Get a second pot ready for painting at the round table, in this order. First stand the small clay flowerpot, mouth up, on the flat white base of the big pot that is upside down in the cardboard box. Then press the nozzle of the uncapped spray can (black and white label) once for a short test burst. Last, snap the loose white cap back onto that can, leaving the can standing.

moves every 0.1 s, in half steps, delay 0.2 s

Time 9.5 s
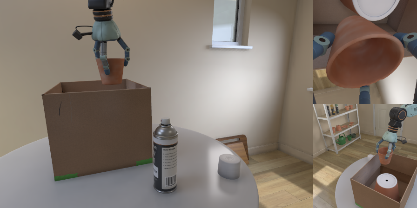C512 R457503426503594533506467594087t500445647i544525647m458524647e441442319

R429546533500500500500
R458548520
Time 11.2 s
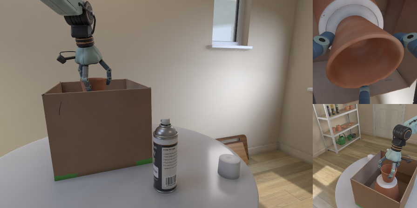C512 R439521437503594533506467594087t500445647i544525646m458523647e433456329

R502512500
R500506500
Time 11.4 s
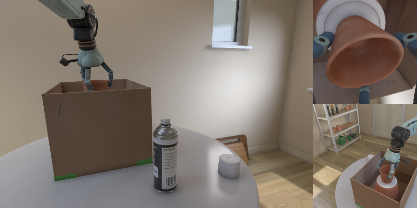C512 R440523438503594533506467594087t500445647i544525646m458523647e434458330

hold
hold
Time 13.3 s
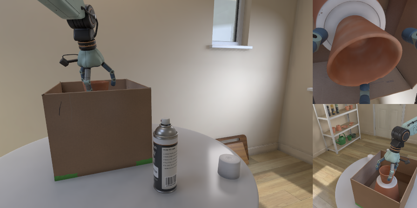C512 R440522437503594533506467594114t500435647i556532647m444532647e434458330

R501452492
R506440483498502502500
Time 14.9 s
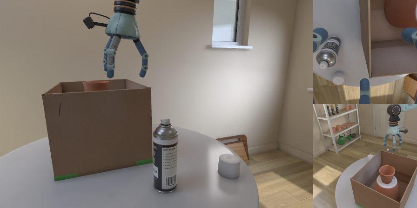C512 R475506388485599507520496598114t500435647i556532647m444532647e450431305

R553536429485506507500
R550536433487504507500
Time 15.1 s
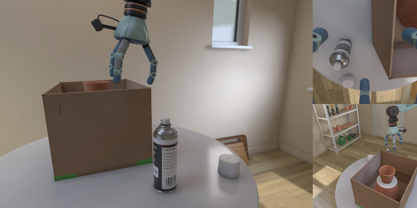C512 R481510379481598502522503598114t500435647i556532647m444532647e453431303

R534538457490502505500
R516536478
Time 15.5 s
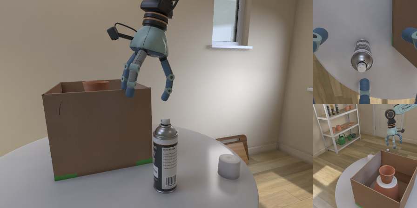C512 R490518367476597494524511596114t500435647i556532647m444532647e458432301

hold
R500500500
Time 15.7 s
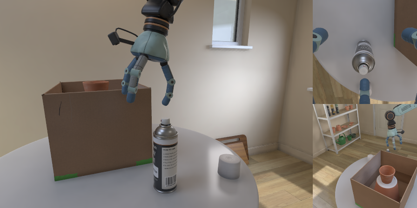C512 R490520367476597494524512596114t500435647i556532647m444532647e459432301

R500504500
R504518498
R506532497
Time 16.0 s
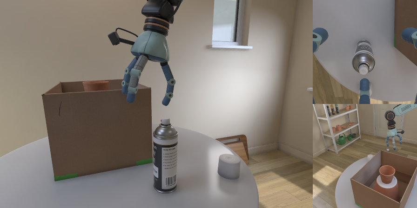C512 R490520367476597494524512596114t500435647i556532647m444532647e459432301

R506532497
R502526498
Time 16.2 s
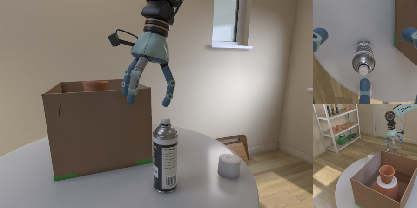C512 R490522367476597494524512596114t500435647i556532647m444532647e459433301

R500522498
R500520500
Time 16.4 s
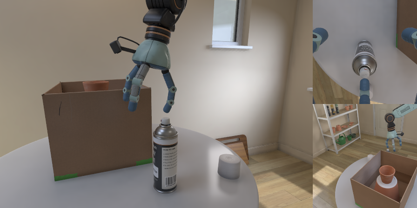C512 R491525366476597494524512596114t500435647i556532647m444532647e460434302

R500520500
R498524498m499501500
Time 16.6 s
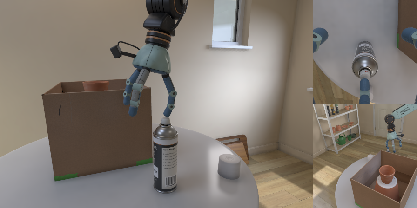C512 R491528366476597494524512596114t500435647i556532647m444532647e461434303

Rm498502500
hold
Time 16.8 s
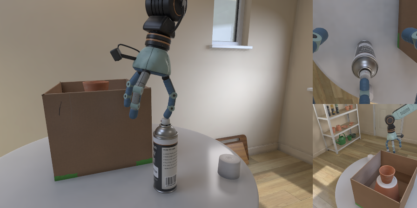C512 R491529366478597495524511596113t500435647i556532647m445531646e461434303

hold
R500482500m497503501
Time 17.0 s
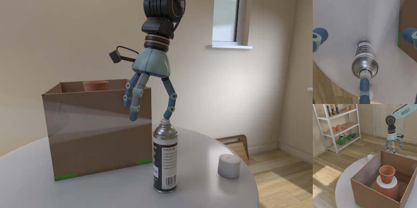C512 R491530366479598495525510596113t500435647i556532647m445531646e460434303

R506456503499502506500
R544466514504510498500m499501501
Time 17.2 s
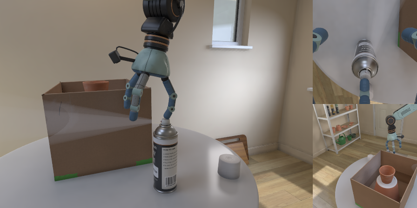C512 R491530366479598495525510596113t500435647i556532647m445531646e460434302

R579492523507518489500m501499500
R595514527511520487500
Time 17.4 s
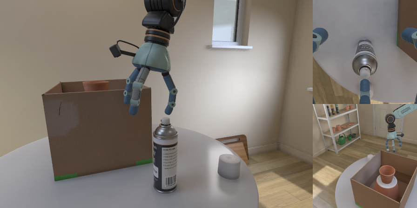C512 R492525366478597495525511596115t500435647i556532647m442534647e460433302

R599524529512522483500
R599530529512522481500
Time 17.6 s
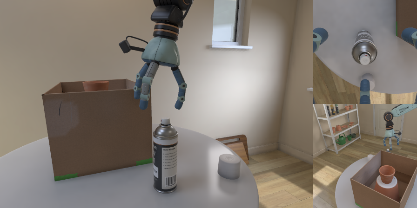C512 R500524369482598499532507595115t500435647i556532647m442534647e463435302

R595536529512522481500
R593546527514524481500
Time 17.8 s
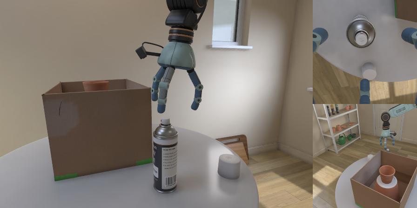C512 R511527372488599504540501592114t500435647i556532647m443533647e467439304

R587554526514524481500
R583564524514522481500
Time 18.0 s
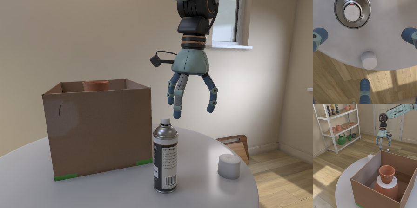C512 R522531376495599509547494588114t500435647i556532647m444533647e471444306

R577570525512522481500
R573572523512522481500
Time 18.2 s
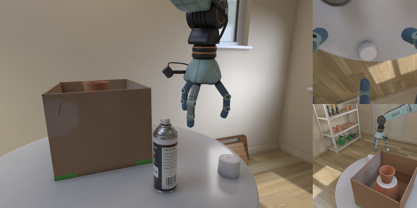C512 R532536378502599514554487583114t500435647i556532647m444533647e475449307

R566570520512520481500
R546560514509514487500
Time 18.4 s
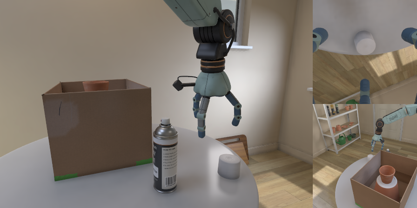C512 R540544381510598518560480578114t500435647i556532647m443533647e478455309

R523546508505506491500
R508526503
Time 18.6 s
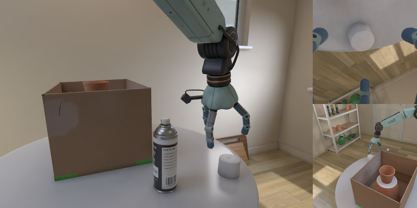C512 R548552383517596521564473572114t500435647i556532647m443533647e481461311

hold
hold
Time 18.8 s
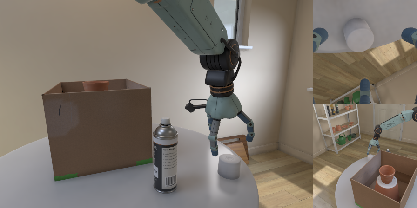C512 R551557384520595522565470570114t500435647i556532647m444533647e483464312

R506516501t500506500i495497500m505497500
R512532503t500512500i490494500m510494500
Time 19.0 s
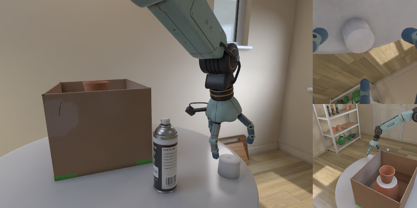C512 R551558385521595522565469570114t500435647i556532647m444533647e483465312

R516542502i490494500m510494500
R518546502502500500500t500507500i490495500m510494500
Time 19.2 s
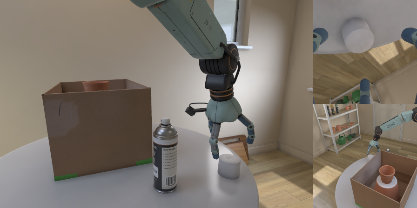C512 R552560385521595522565469570113t500436647i556532647m444532647e483466312

R516542502t500504500i496498500m504497500
R510538503t500503500i496498500m504498500
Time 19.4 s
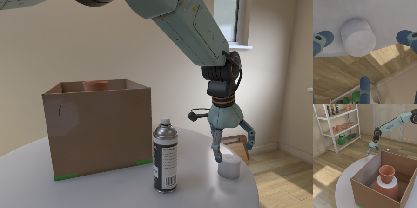C512 R553564385521595522565469570096t500445647i548528647m451528647e485470313

R506534501t500495500
R502532500t500500499i491495499m509495499
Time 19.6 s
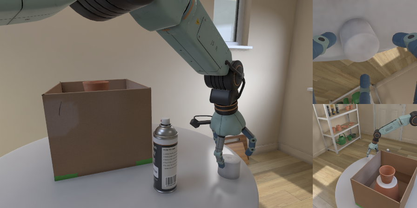C512 R555569385521595523565469569088t500447647i544526647m456526647e486474314

R500526500t500501500i498499500m502499500
R500522500t500509499i493496499m507496499
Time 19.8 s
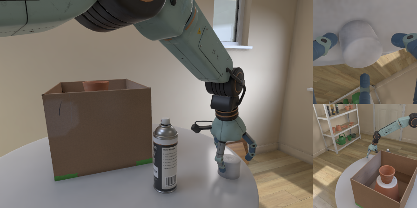C512 R556573385521595523565469569086t500448647i543525647m457525647e487477314

R500512500t500504500i504502500m497502500
R500504500
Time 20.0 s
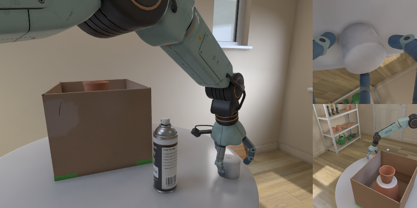C512 R556576385521595523565469569079t500447646i539523646m461523646e487479314

hold
hold
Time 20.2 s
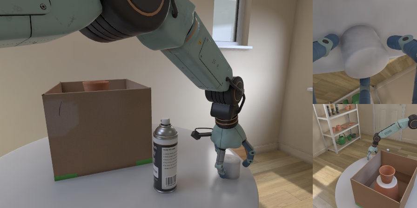C512 R556577385521595523565469569075t500452646i538522646m462522646e488480315

Rt500505500i496498500m504497500
hold
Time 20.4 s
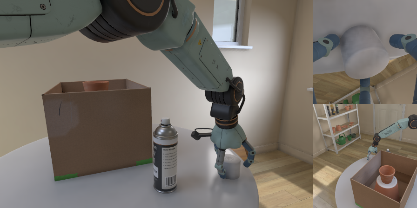C512 R556577385521595523565469569080t500451646i542524646m459524646e488480315

Rt500505500
Rt500505500i496497500m504498500
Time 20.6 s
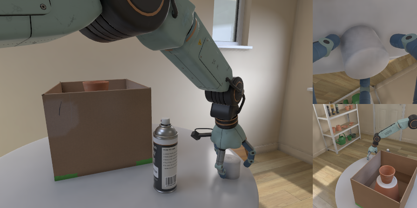C512 R556577385521595523565469569077t500454646i541524646m460523646e488480315

Rt500505500i496498500m504498500
Rt500505500i496498500m504498500
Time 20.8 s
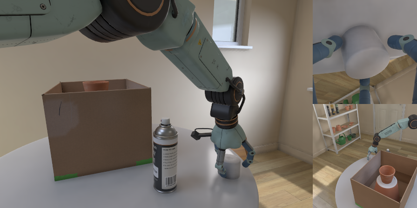C512 R556577385521595523565469569072t500456646i538522646m462521646e488480315

Rt500505500i496498500m504498500
Rt500505500i496498500m504498500
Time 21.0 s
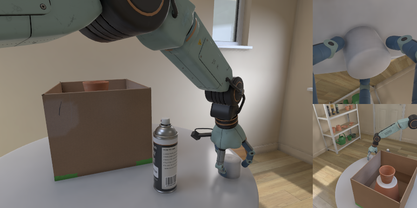C512 R556577385521595523565469569066t500460646i536521646m465520646e488480315

Rt500499500i501500500m501500500
Rt500505498i492495498m507496498
Rt500512497i484490496m515491496
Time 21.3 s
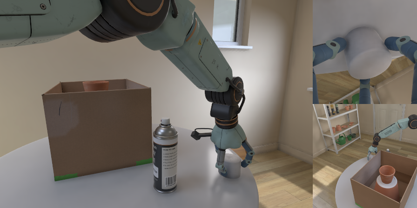C512 R556577385521595523565469569062t500462647i535520647m466519646e488480315

Rt500518495i478487493m521488493
Ri479488493
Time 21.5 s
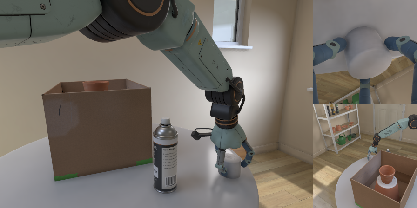C512 R556577385521595523565469569061t500462646i534520646m467519646e488480315

R500498500
R500482500
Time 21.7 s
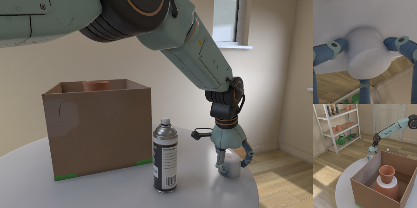C512 R556577385521595523565469569058t500464646i533519646m468518646e488480315

R500462500
R500444500
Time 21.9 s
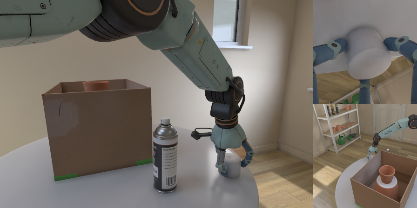C512 R556577385521595523565469569058t500464646i533519646m468518646e488480315

R500440498
R500460500
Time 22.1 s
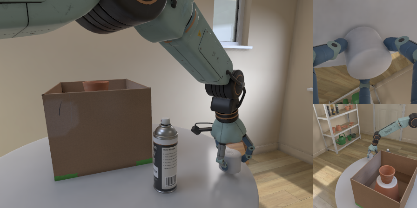C512 R556572385521595523565468569058t500464646i533519646m468518646e487477314

R500488500
R500500500
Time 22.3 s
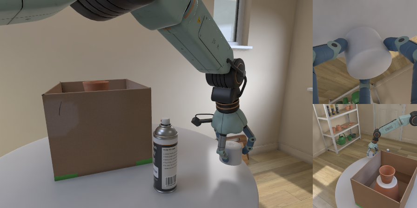C512 R556565385522595523565468569058t500464646i533519646m468518646e486473313

hold
R498496498
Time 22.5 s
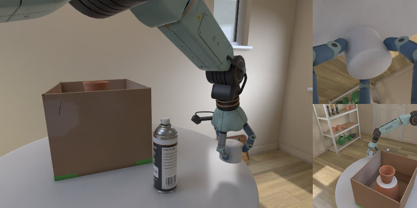C512 R556565385521595523565469569058t500464646i533519646m468518646e486472313

R484482496
R469462491
